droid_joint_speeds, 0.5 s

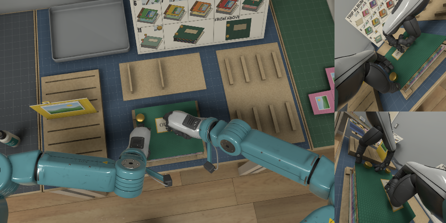R joints 118 66 -127 117 105 -10 -17, 508 -185 53, 14 31 -94, 61 72 33, 0, tips 21 44 81, 17 47 124, 6 43 74. L joints 102 -2 -97 102 50 -88 97, 462 -104 58, 0 0 -100, -99 16 0, 43, tips 15 -18 125, 24 -76 126, 7 -76 125. Torso joints 202. Base. Camera 275 -143 979, 29 -4 -95, -14 -99 0

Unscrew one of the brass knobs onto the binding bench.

[0.01, -0.01, -0.01, 0.00, -0.02, 0.01, 0.02, 1.00, 0.000, 0.000, 0.000, 0.000, 0.000, 0.000, 0.000, 0.000, 0.000, 0.00, 0.00, 0.00, 0.00, 0.00, 0.00, 0.00, 0.66, 0.001, -0.013, 0.001, 0.000, 0.012, 0.000, 0.000, 0.008, 0.002, 0.000, 0.000, 0.000, 0.000]
